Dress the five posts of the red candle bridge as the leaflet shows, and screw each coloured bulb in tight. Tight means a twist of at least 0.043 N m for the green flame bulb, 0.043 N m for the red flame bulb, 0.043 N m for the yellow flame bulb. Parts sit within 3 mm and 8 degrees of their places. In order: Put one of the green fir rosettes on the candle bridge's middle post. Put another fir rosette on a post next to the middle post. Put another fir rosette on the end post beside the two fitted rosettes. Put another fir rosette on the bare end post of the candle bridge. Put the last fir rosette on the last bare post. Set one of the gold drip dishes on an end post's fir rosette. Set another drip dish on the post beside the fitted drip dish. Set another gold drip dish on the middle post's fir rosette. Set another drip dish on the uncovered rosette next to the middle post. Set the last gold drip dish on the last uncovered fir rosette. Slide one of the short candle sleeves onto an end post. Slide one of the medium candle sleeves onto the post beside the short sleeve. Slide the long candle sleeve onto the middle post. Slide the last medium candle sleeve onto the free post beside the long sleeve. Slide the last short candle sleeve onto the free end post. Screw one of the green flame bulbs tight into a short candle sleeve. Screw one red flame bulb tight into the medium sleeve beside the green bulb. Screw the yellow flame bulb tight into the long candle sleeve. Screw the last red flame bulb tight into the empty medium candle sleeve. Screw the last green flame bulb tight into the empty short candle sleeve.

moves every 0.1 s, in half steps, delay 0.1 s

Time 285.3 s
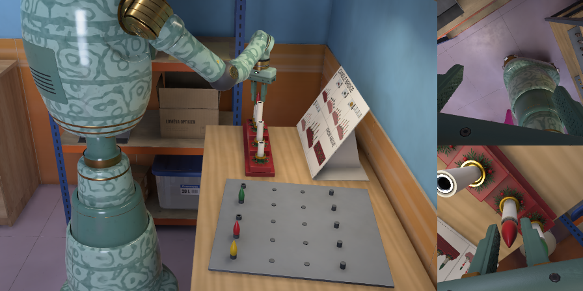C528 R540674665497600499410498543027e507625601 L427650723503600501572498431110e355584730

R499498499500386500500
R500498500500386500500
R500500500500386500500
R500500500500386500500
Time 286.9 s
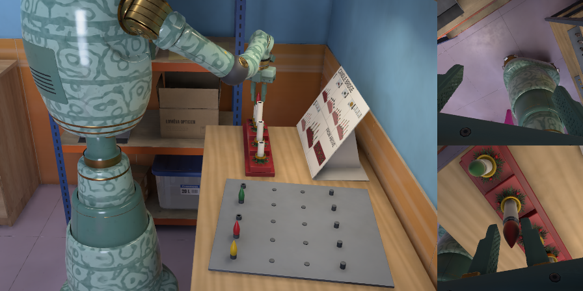C528 R541674665503600502597497475027e515619597 L427650723503600501572499431110e355584730

hold
hold
R499500499500500500487
hold
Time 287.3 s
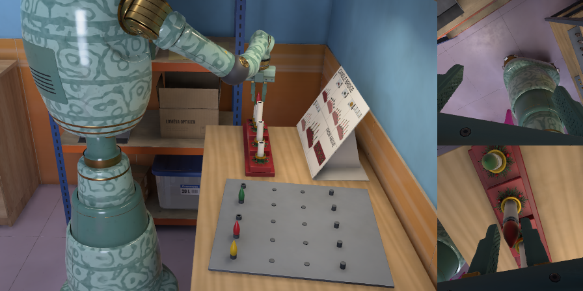C528 R541674665503600503599498486026e515619597 L427650723503600501572499431110e355584730

hold
R499500499
R499500499500500500494
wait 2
R499500499500546500500
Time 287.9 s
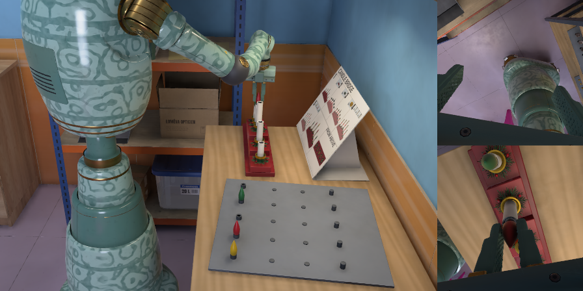C528 R542674665503600503599498486018e515619597 L427650723503600501572499431110e355584730

R499500499500594500500
R499500499500614500500
R499500499500614500500e490510508
R499500499500612500500
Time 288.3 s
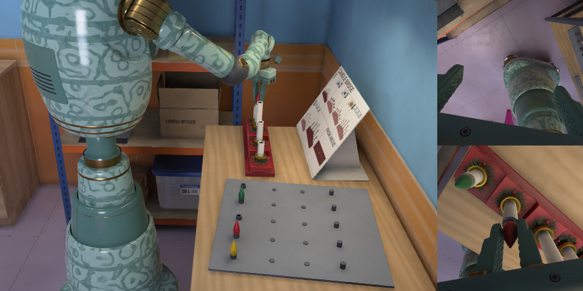C528 R542674665504600500563498423018e514620597 L427650723503600501572499431110e355584730

R499500499500614500500
R497500500499612501500
R497500500499612501500
R497500500500614500500
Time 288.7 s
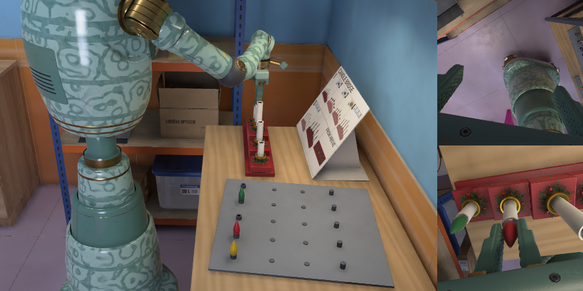C528 R542674664502600497485497401018e512621598 L427650722503600501572499431110e355584730

R497500500500614500500
R497500500500614500500
R499500501500612500500
R499500501500612500500
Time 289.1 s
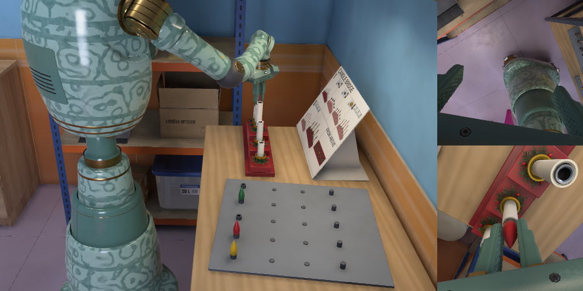C528 R541674664500600496417498445018e511623599 L427650722503600501572499431110e355584730

R499500501500614500500
R499500501501614501500
R499500501501614501500e484512509
R500500503500614500500
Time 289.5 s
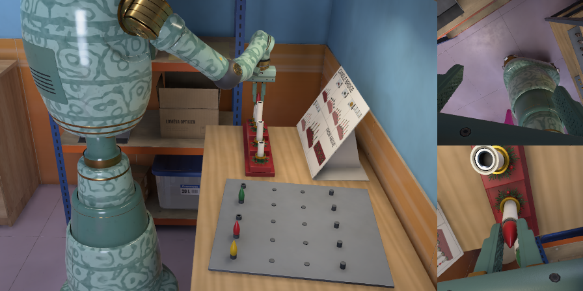C528 R540674664497600498403498525018e508624600 L427650722503600501572499431110e355584730

R500500503500614500500
R500500503501612499500
R500500503501614499500
R500500503501614499500
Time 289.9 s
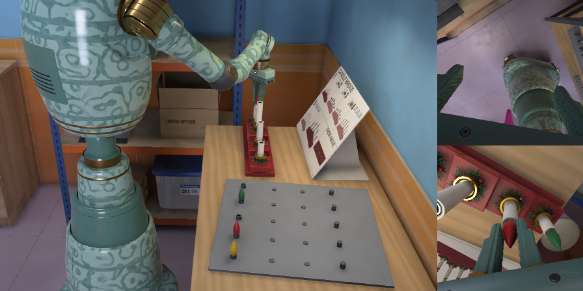C528 R540674665496600500453498588018e505626603 L427650722503600501572499431110e355584730

R501500501501614499500
R501500501501614499500
R501500501501610499500
R501500501500592500500
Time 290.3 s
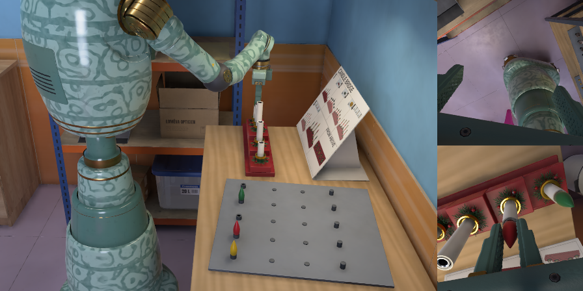C528 R540674665498600503524498597018e502628605 L426650722503600501572499431110e355584730

R500500500500560500514
R500500500501492499509
R500500500501426499500e520496483
R501498499500392500500
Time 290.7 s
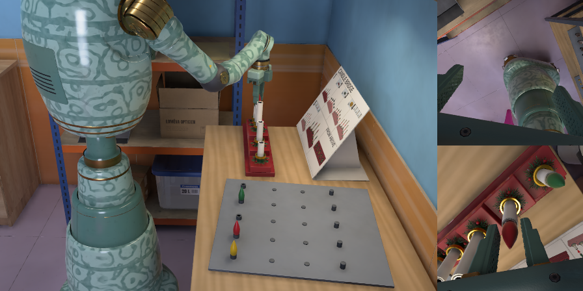C528 R541675666499600503533498594027e501628605 L427650723503600501572498431110e355584730

R501498499501386501500
R500500500501386501500
R500498500500386500500
R500498500500386500500
